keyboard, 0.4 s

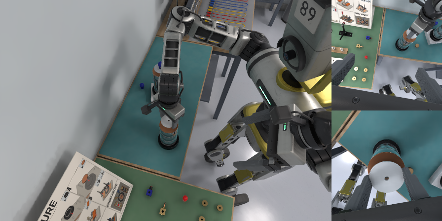R 7 681 396, 0 100 0, -66 0 75, 55. L 181 442 199, -56 80 21, 35 0 94, 110. Base. Camera 867, 0 84 54, 100 1 0

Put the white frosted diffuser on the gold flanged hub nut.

R> a1 f4 x3
